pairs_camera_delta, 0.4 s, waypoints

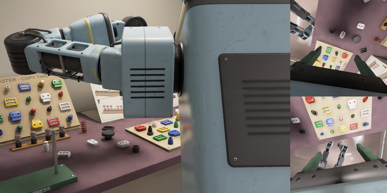R 175 -11 969, 1 97 24, 79 -16 60, 110. L -32 -4 983, 1 97 26, -71 -17 68, 105. Base. Camera 397, 0 -97 -24

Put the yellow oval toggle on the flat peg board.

R: position x=+0 y=+0 z=+0 | L: position x=-9 y=-2 z=-12 rotation rx=-0.4 ry=+0.0 rz=+0.1 grip=+5 | base forward=+0 left=+0 turn_left=+0.0
